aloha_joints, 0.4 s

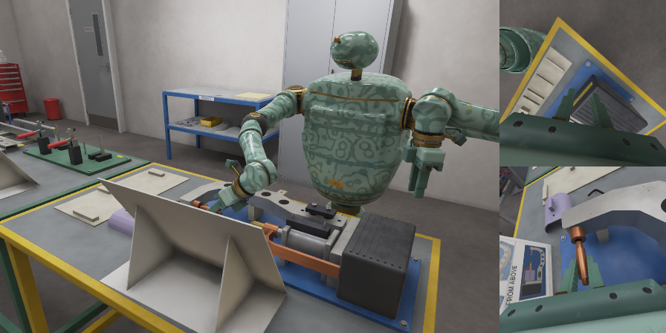R joints 91 3 -98 47 96 -127 0, 647 -196 72, 18 -69 -70, -98 -8 -17, 17. L joints 104 65 -80 118 145 -128 40, 423 300 204, 0 0 -100, 87 50 0, 30. Torso joints 284. Base. Camera 1274 388 545, -76 -54 -36, -59 81 2
[1.824, 1.133, -1.390, 2.068, 2.525, -2.231, 0.704, 0.28, 1.587, 0.055, -1.713, 0.827, 1.668, -2.225, -0.006, 0.15, 0.284, 0.000, 0.000, 0.000]

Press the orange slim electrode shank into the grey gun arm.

[1.824, 1.132, -1.390, 2.067, 2.525, -2.231, 0.705, 0.28, 1.590, 0.093, -1.711, 0.857, 1.659, -2.218, -0.017, 0.00, 0.284, 0.000, 0.000, 0.000]
